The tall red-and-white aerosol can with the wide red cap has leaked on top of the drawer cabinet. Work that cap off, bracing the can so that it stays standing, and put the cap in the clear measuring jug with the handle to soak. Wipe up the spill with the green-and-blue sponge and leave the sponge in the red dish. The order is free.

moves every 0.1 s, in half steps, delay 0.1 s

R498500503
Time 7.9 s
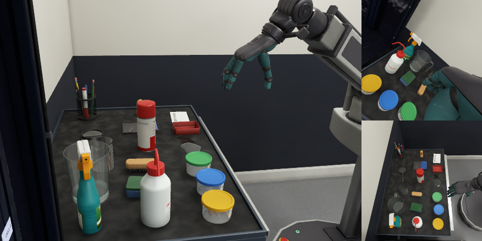C522 R547563470500600500402500483093t515490622i521603619m504605623r487605619l472601598e592525489

R486502510
R471506522500502500500
R449512536500506500500
R429516551500508500500
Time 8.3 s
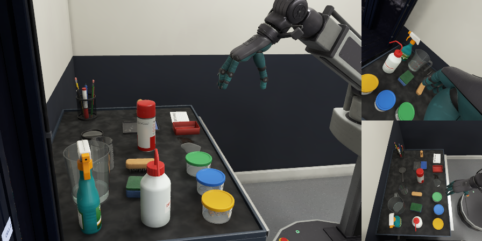C522 R541564474500600500401500485093t515490622i521603619m504605623r487605619l472601598e587526491

R417518560500508500500
R411518561500508500500
R410518562500508500500
R409518564499508502500
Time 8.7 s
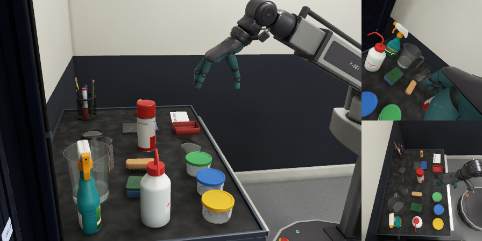C522 R523568486501600500400501490093t515490622i521603619m504605623r487605619l472602598e571528500

R409518564501508503500
R409518564502508501500
R412520563502508501500
R412520566501508503500
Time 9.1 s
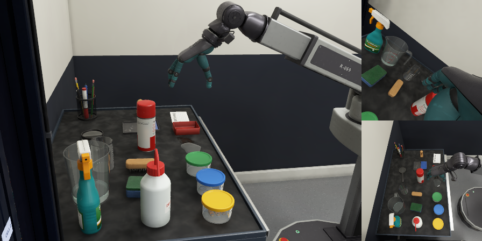C522 R504572500501600500400501496093t515490622i521603619m504605623r487605619l472602598e554531509

R412518563499508502500
R410516562500508500500
R412516559502508501500
R418516558501508503500
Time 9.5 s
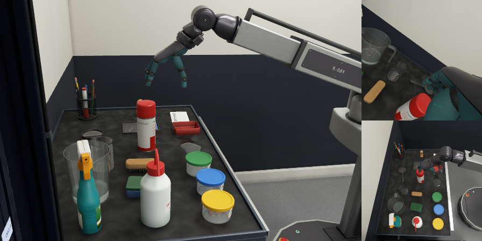C522 R486576513501600500400501501093t515490622i521603619m504605623r487605619l472602598e536533519

R432514548501508503500
R449510536
R471506519
R489504509500502500500
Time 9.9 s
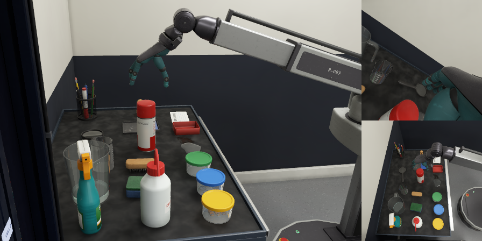C522 R474578521500600500400500505093t515490622i521603619m504605623r487605619l472602598e526535524

hold
hold
R500502500
R497516501t500501500i500499500r500498500l500499501
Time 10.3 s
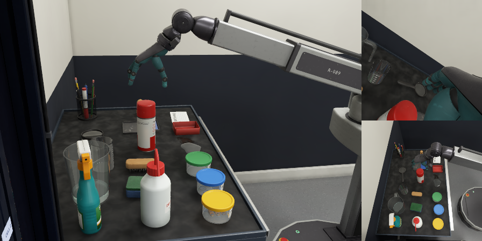C522 R474579521500600500400500506093t515490622i521603619m504605623r487605619l472602598e526535524

R496534502t500510502i500495502m500497501
R495552504t500501500i500499500m500499500r500499500
R496564502t500506501i500498501m500498500r500499500
R499568502t501517501i500493502m500495500
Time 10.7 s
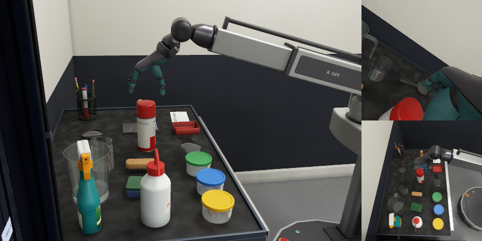C522 R474589521500600500400500506092t515495623i521601620m504603623r488604619l472600599e525544525

R499566502t500498499i500499500m500501500
R498566503i500502500m500501500
R498564503
R499552502
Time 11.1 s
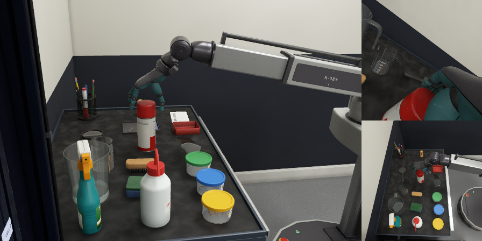C522 R473603522500600500400500506092t515494622i521600620m504603623r488603620l472600599e526556525

R500538500
R500520500
hold
hold
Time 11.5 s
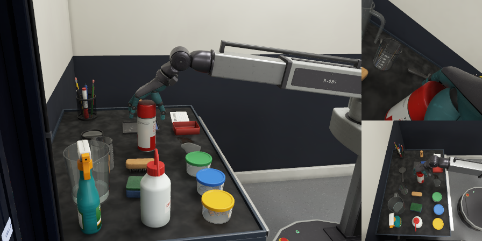C522 R473608522500600500400500506093t515493622i521601620m504603623r488603620l472600599e526561525

Ri500501500
Rt500502500i499500500m500499500r500499500l500499501
Rt500505500i499500500m500496500r500496500l500497502
Rt500505500i500499500r500496500
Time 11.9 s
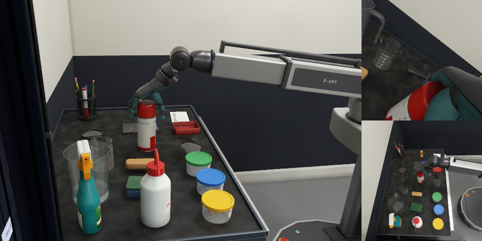C522 R473608522500600500400500506092t515495622i521602620m504602623r488601620l472599600e526561525

Rt500505500m500496500r500496500l500497502
Rt500505500i501501500m500496500r500496500l500496502
Rt500505500i500502499m500496500r500496500
Rt500505500m500496500r500496500l501496502
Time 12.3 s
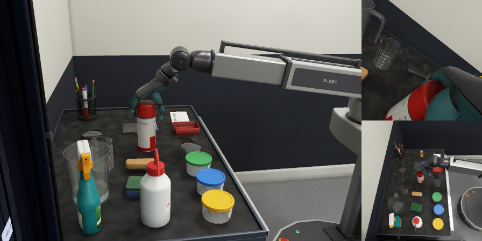C522 R473608522500600500400500506083t515501622i521602619m504597623r488596620l472595602e526561525

Rt500504500m500496500r500496500l501496502
Rt500503500m500496500r500496500l500496502
Rt500503500m500496500r500496500l500496502
Rm500496500r500496500l500496501
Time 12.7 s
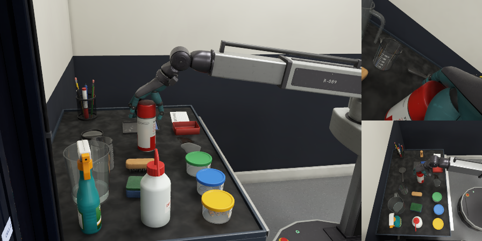C522 R473608522500600500400500506077t515505622i521603619m504592623r488591620l472590604e526561525

Rm500496500r500496500l500496501
Rt500502500m500496500r500496500l500497501
Rm500495500r500496500l500501500
Rt500502500m500495500r500496500l500501500
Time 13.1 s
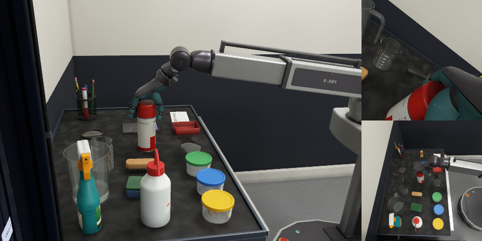C522 R473608522500600500400500506073t515508622i521603619m504588623r488586620l472586605e526561525

Rm500501500r500496500l500497501
Rt500502500r500496500
Rr500496500l500496501
Rt500502500r500495500l500495501
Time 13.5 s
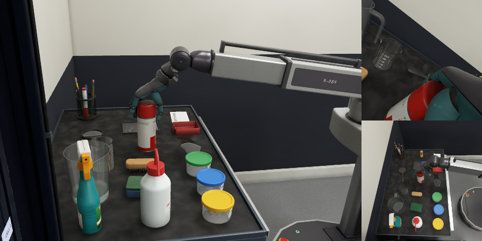C522 R473608522500600500400500506071t515509622i521603619m504589623r488582620l472583606e526561525

Rr500495500
Rt500499500i500499500r500510500l500509497
Rt500504500i500497501m500498500
Rt500509500i500495502m500497500
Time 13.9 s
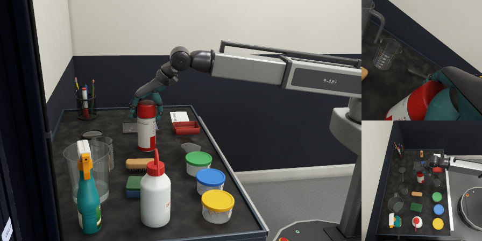C522 R473608522500600500400500506071t515510622i521602619m504589623r488588620l472588604e526561525

Rt500511499i500494502m500496499
Rt501522496i500489502m500492499r500498500
Rt503535491i499483503m500489499r500496500
Rt503538489m500488498r500496500
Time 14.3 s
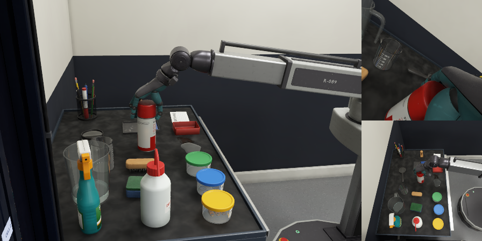C522 R474608522501600500400501506062t516513622i521593622m504588623r488589620l472591603e526561525

Rt503541486i499485502m500481497r500496500l500499501
Rt502535488i500489501m501474496r500495500l500496502
Ri500487501
Rt500533488
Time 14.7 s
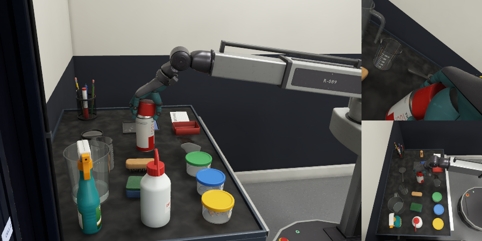C522 R474608522500600500400500506057t518518622i521590622m503591623r487586620l472588605e526561525

hold
Rt499523493i500493501m502483498r500497500
Rt500506499i500499500m500496500r500499500
Rt501500500i500501500m500501500r500501500l500501500
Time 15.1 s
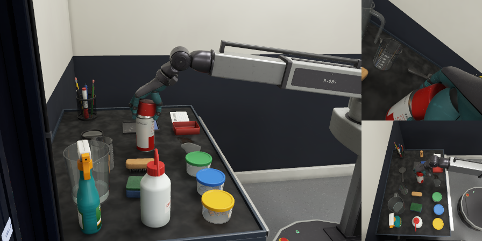C522 R473608522500600500400500506058t518517622i521590622m503591623r487586620l472587605e526561525

Rt500500501l500502499
Rt500500501i500501500m500501500r500502500
Rt499500500i500501500m500501500r500502500l500502499
Rt500497500i500503499m500504500r500504500l500503499
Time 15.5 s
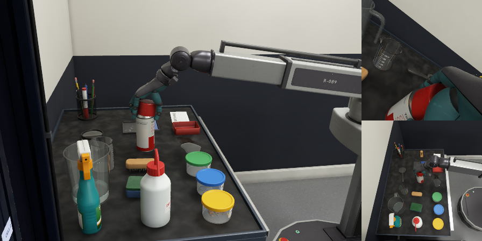C522 R473608522500600500400500506062t518515623i521593622m503593623r487588620l472589604e526561525

Rt499487500i500506499m500508500r500507500l500506498
Rt498481499i500507498m501510500r500509500l500508497
Rr500508500l500507497
Rt498491499i500502499r500507500
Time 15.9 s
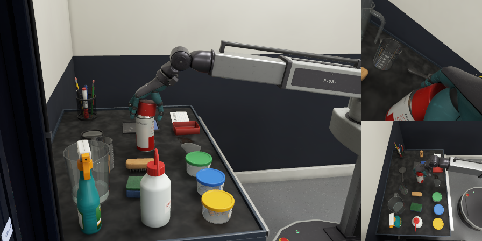C522 R474608522500600500400500506087t516499622i521599620m503603623r487597620l472596601e526561525

Rt499496500m501500500
R499494502m500498500
R499478502501500503500m500497500
R499462502500500507500m500497500
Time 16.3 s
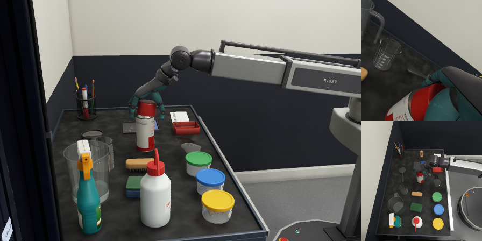C522 R473606522499600500400499506090t515495622i521599620m504602623r487601620l472598600e526559525

R499458502502500508500
R497464501501500506500
R498478499
hold
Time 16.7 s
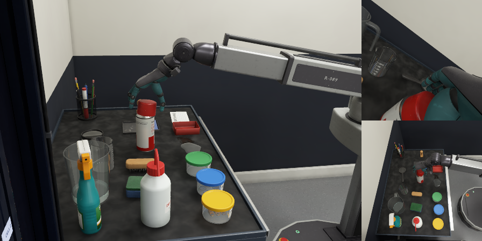C522 R473599522495600500400495506089t515495622i521599620m504600623r487601620l472598600e528554525

hold
hold
hold
Rt500501500i500484503m500499500l500499500
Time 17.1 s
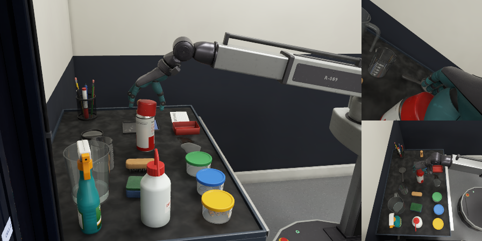C522 R473599522495600500400495506089t515495622i521599620m504600623r487601620l472598600e528554525

Rt500504500i500481503m500496500r500496500l500496502
Rt500505500m500496500l500498501
Ri500491501m500496500l500501500
Rt500505500i500494500m500496500r500497499l500499500
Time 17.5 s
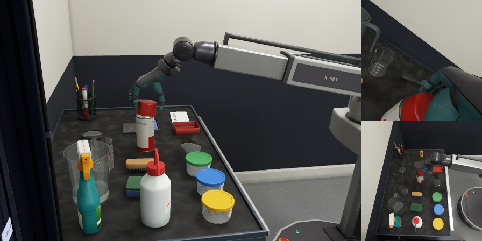C522 R473599522495600500400495506074t515499622i521581623m504596623r487597620l472596601e528554525

Rt500504500m500496500r500497499l500497502
Rt500504500i500503500m500496500r500496500l500498501
Rt500504500m500495500r500495500
Rt500504500r500494500l500498501
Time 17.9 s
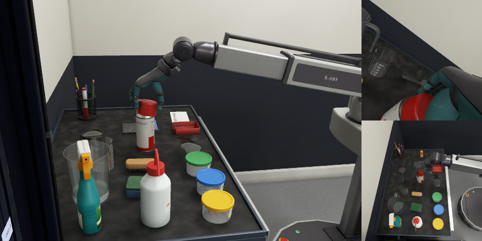C522 R473599522495600500400495506067t515504622i521581623m504591623r487593619l472594602e528554525

Rt500504500i500503500m500495500l500496501
Rt500504500m500495500r500495500l500496502
Rt500504500i500503500m500495500r500494500
Rm500495500l500501500
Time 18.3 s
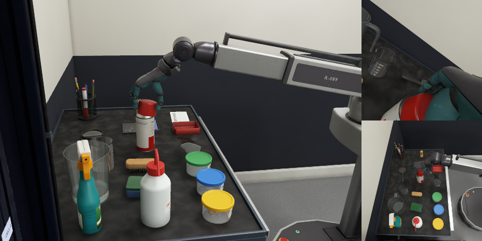C522 R473599522495600500400495506061t515509622i521584623m504585623r487586619l472590604e528554525

Rt500503500i500502500m500495500r500495500l501498501
Rt500501500m500499500l501495502
Rt500507499i499497500m500498499l501492503
Rt500513499i499493500m500497499
